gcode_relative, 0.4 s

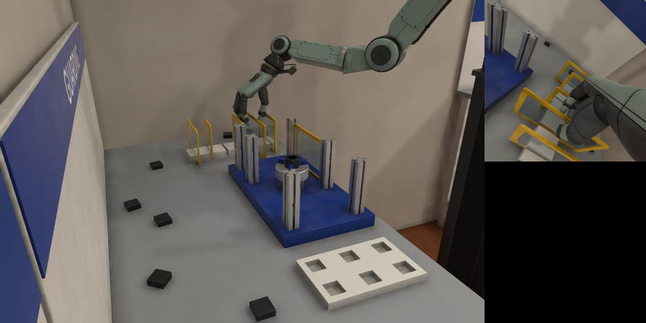R 574 -378 119, -1 0 -100, 99 11 -1, 27, tips 20 33 149, 27 79 150, 5 79 150, -16 80 146. Base. Camera 900 873 532, -20 -89 -41, -97 23 -4

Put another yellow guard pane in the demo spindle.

G91 G1 X0.0 Y0.0 Z0.0 A0.0 B0.0 C0.0 S13.1
M100 (thumb) -0.5 8.4 0.0
M100 (index) -0.5 -7.5 0.4
M100 (middle) 0.9 -6.3 0.1
M100 (ring) 0.0 -6.9 0.0
